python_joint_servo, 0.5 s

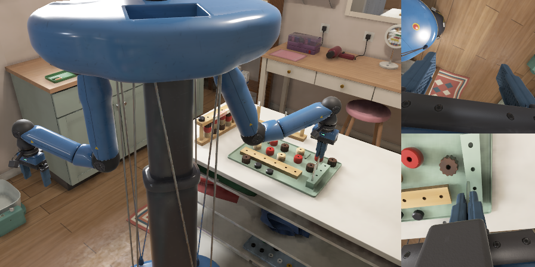R joints 93 17 96 0 -113 -43, 54 -661 928, 0 0 -100, -77 -64 0, 7. L joints 62 -9 118 0 -109 -102, 219 472 882, 0 0 -100, 64 77 0, 94. Torso joints 735. Base. Camera -1007 152 1768, 82 -23 -52, -26 -97 2
right.servo_j([1.627, 0.291, 1.679, -0.003, -1.971, -0.746])
right.gripper.move(0.007)
left.servo_j([1.074, -0.157, 2.066, 0.003, -1.909, -1.773])
left.gripper.move(0.094)
torso.move(0.735)
base.move(0.000, 0.000, 0.000)

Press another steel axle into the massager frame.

right.servo_j([1.447, 0.363, 1.593, 0.000, -1.957, -0.566])
right.gripper.move(0.000)
